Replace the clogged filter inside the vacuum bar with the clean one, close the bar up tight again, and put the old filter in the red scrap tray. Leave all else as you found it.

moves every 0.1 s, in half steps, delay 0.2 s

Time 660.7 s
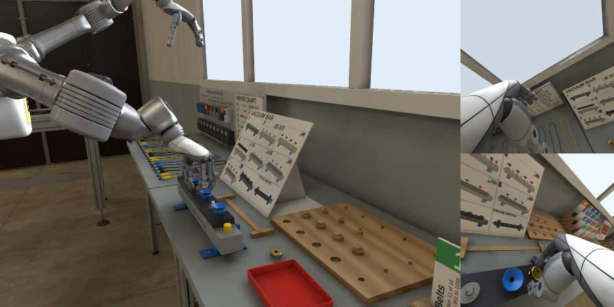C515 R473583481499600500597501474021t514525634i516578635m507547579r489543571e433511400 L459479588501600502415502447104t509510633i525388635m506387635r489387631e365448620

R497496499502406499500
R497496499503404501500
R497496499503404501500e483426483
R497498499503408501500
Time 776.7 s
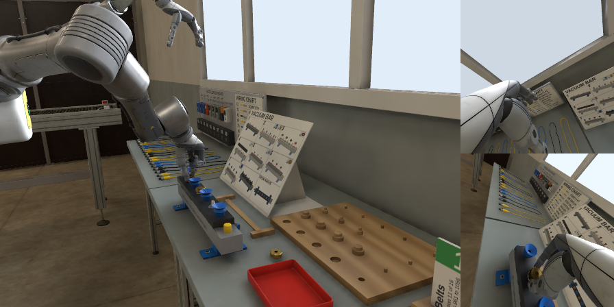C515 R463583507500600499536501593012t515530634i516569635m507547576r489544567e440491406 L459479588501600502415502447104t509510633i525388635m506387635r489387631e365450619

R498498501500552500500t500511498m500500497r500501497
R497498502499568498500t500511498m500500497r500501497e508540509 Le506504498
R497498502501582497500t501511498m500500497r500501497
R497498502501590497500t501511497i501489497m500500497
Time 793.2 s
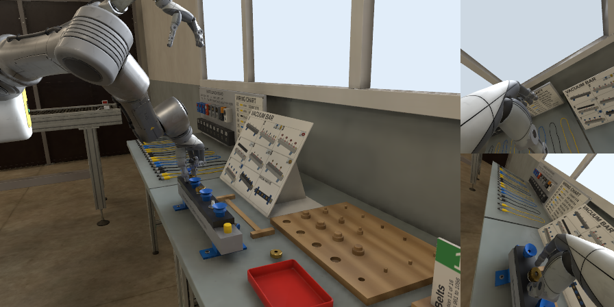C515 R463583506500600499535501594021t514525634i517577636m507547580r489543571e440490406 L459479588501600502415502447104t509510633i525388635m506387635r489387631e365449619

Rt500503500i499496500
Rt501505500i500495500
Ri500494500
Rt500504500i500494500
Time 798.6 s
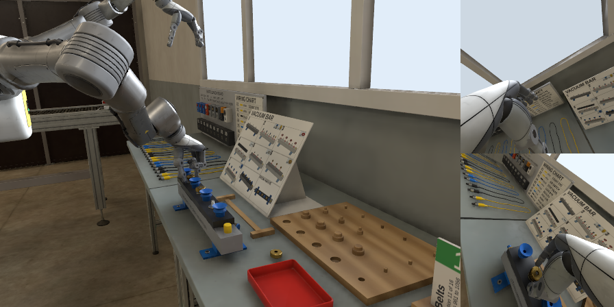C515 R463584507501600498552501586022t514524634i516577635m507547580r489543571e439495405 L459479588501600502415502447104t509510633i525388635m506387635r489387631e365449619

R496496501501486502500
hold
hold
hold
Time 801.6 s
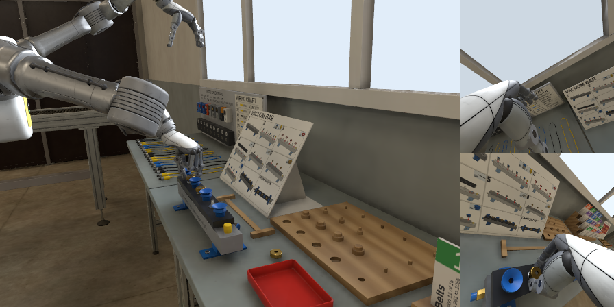C515 R464584507499600501589501455011t515531634i517569636m507548568r489546561e450520430 L460479588501600502415502447104t509510633i525388635m506387635r489387631e365449619

hold
hold
Rt501507499i501491498r500501500
Rt500502500i500497500r500501500
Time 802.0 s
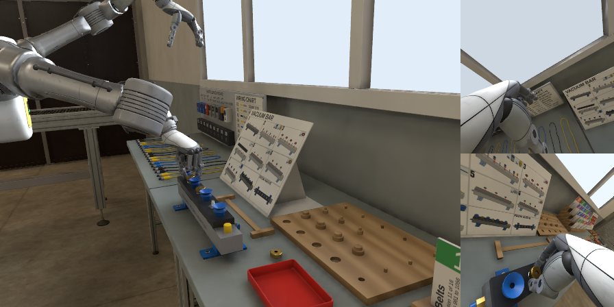C515 R464584507499600500586500449012t515531634i517570636m507548568r489546560e451521432 L459479588501600502415502447104t509510633i525388635m506387635r489387631e365449619

Rt500499500i500501500r500499500
Rr500499500
Ri500500499
Rt500499500i500500499
Rt499496500i500503500
Rt499494500i500506500m500499504r500499504
Rt500496500m500499507r500499506
Ri500502500m499499509r500498507
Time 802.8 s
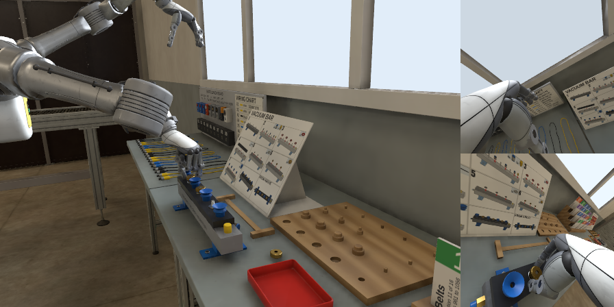C515 R464584507499600499586500449017t515528634i517573636m507548568r489545561e451521433 L459479588501600502415502447104t509510633i525388635m506387635r489387631e365450619

R497498499500496500500m499500507r500499506e503492501
R497498499500484500500m499500505r500500504
R498496501500470500500r500500503
R498496501502452499500
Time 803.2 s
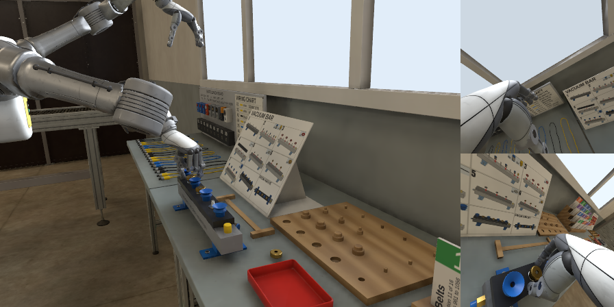C515 R464584507499600499587500451021t514525634i517577636m507547578r489543569e451519432 L459479588501600502415502447104t509510633i525388635m506387635r489387631e365450619

R497496499502436499500
R496498498500422500500e479452432
R497498499501412502500
R497498499503406501500
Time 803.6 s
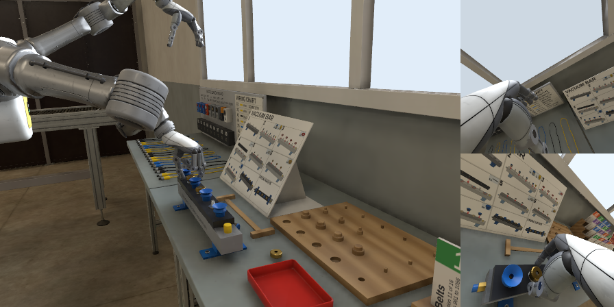C515 R464584507499600499599500486021t514525634i517577636m506547579r489543571e448513422 L459479588501600502415502447104t509510633i525388635m506387635r489387631e365450619

R497498499503404501500
R497496499503404501500e469440444
R499496498503410501500
R499496498504418502500
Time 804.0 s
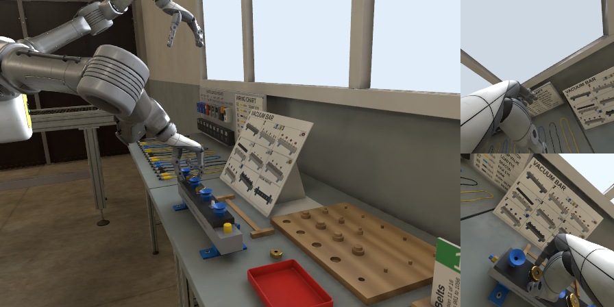C515 R463584507500600498587501550021t514525634i517577636m506547579r489543571e442502409 L459479588501600502415502447104t509510633i525388635m506387635r489387631e365450619

R499496498504428502500
R497496499503444501500
R497496502503460501500
R497496502501478502500
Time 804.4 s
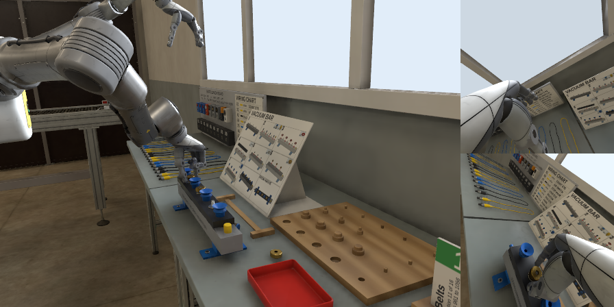C515 R463584506500600499547501588021t514525634i517577636m506547579r489543571e439493405 L459479588501600502415502447104t509510633i525388635m506387635r489387631e365450619

hold
R497498499500500500500
hold
hold
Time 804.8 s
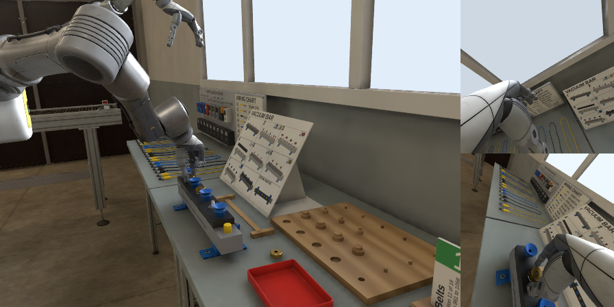C515 R463584506500600499535501594021t514525634i517577636m506547579r489543571e440491406 L459479588501600502415502447104t509510633i525388635m506387635r489387631e365450619

Rt500502500i499497500
Rt501505500i499495500
Ri500494500
Rt501504500i500494500
Rt500504500i500494500
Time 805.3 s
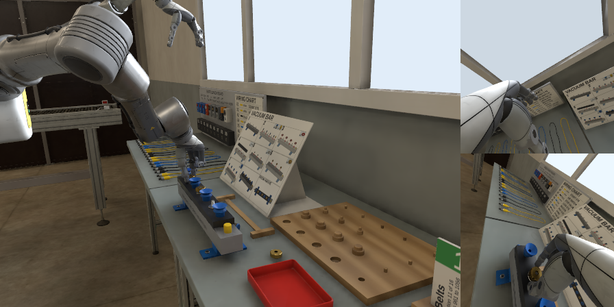C515 R463584506500600499535501594016t515528634i516574636m506547579r489543571e440491406 L459479588501600502415502447104t509510633i525388635m506387635r489387631e365450619

Rt500499500i500494500
R497498502500504500500t500502500i500496499
R496498501500516500500t500507498i501492497m500500499r500501499
R497498499500530500500t501512497i502489496m500500496r500500497
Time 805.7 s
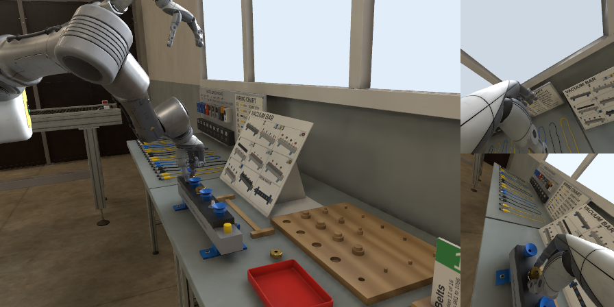C515 R463584506500600499535501594013t515529634i516570636m506547579r489543571e440491406 L459479588501600502415502447104t509510633i525388635m506387635r489387631e365450619

R497498499500548500500t501513497r500500497e502528499
R496498501499564498500t501512497i502488497m500500497r500500497
R496498501499578498500t501511497i501488497m500500497r500500497
R497498502499588498500t501511497m500500497r500500497
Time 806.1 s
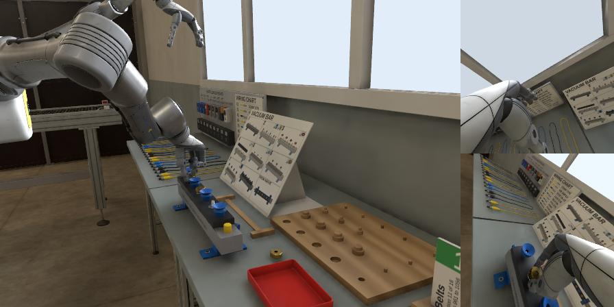C515 R463584506499600499558501581011t515531634i517569635m506547576r489543568e440496405 L459479588501600502415502447104t509510633i525388635m506387635r489387631e365449619

R497498502499594498500t501511497m500500497r500501497e532558553
R497498502499596498500t501511497m500500497r500501497
R495498503499594498500t501511497m500500497r500501497
R495498503497590499500t501511497m500500497r500501497e535556583
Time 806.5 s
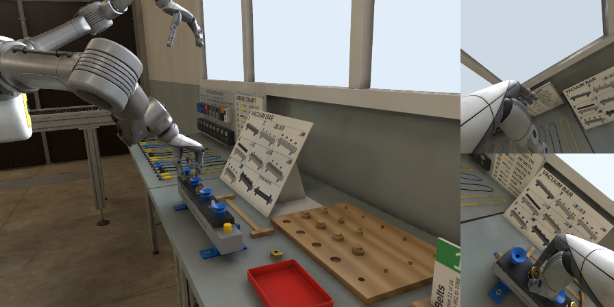C515 R464584507499600500595501532011t515531634i517569636m507547573r489544564e444508414 L459479588501600502415502447104t509510633i525388635m506387635r489387631e365449619

R494498502497582499500t501511497m500501497
R495496503497572499500t501511497r500501498
R497496502497556499500t501510497r500501499
R497498502496540501500t501510497m500501499
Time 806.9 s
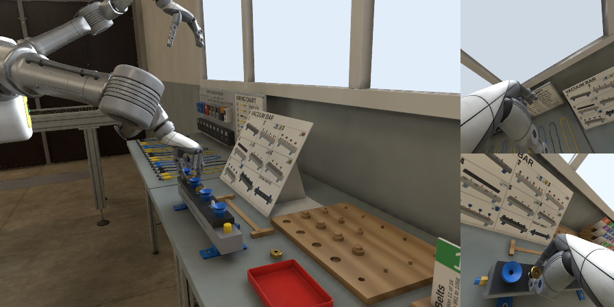C515 R464584507499600501596501472011t515531634i516569636m507548569r489545561e449518427 L460479588501600502415502447104t509510633i525388635m506387635r489387631e365450619

R496498501497522499500t500510497r500501500e507508527
Rt500510498
Rt500510498i502487496
R497498502498500501500t500510498
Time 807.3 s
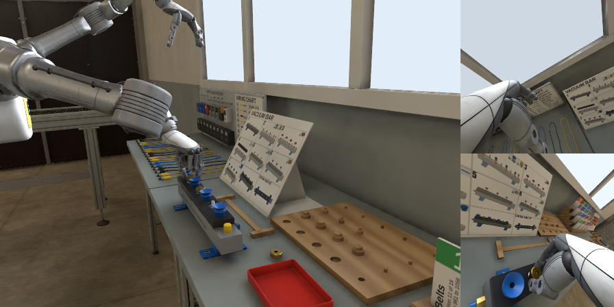C515 R464584507500600500586500449012t515531634i516569636m507549567r489547560e451520432 L459479588501600502415502447104t509510633i525388635m506387635r489387631e365449619

Rt500510497
Rt500511497
R496496501t500508499i501491498
Rt500502500i500497500
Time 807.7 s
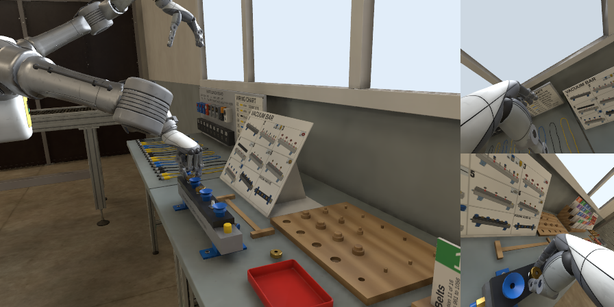C515 R464584507499600500586500449012t515531634i517569636m507549567r489547560e451520433 L459479588501600502415502447104t509510633i525388635m506387635r489387631e365449619

Rt500499500i500501500
hold
Rt500499499i500500499
Rt500499500i500500499
Rt499496500i500503500
Rt499495500i500506500m500499504r500498503
Rm500499506r500497507
Ri500503500m500500506r500497507
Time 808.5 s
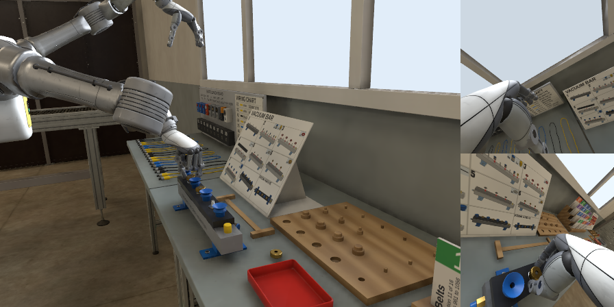C515 R464584507499600500586500449017t515527634i516573636m507549567r489547560e451520433 L459479588501600502415502447104t509510633i525388635m506387635r489387631e365449619

R498498501500496500500m500500507r500499506
R497498499500484500500i500499500m500500506r500500504
R497498499500470500500m500499504r500500503
R497498499500452500500m500500502r500500502
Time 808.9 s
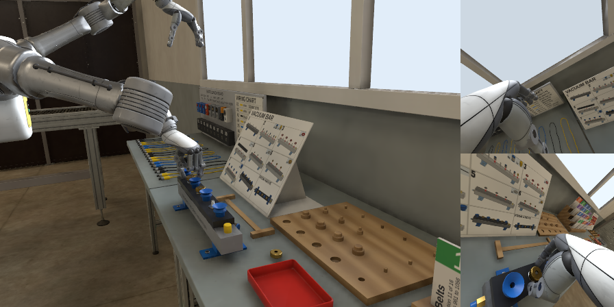C515 R464584507499600500587501451022t514525634i516578636m507548576r489543569e451519432 L459479588501600502415502447104t509510633i525388635m506387635r489387631e365449619

R497498499502436499500m500500502
R497498499502422499500e479454432
R496498498502412499500
R497496499501406502500
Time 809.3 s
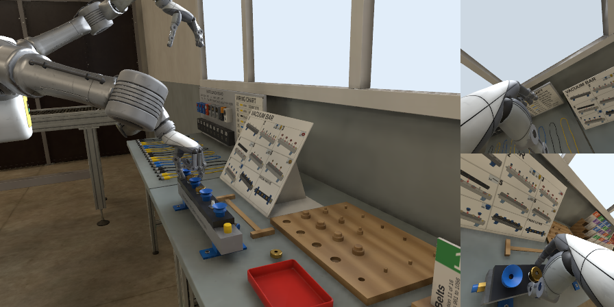C515 R464584507499600499599500486022t514524634i516577636m507547579r489544571e448513422 L459479588501600502415502447104t509510633i525388635m506387635r489387631e365449619

R496498501501404502500
R497496499503404501500e469440444
R497496499503408501500
R497496499504418502500
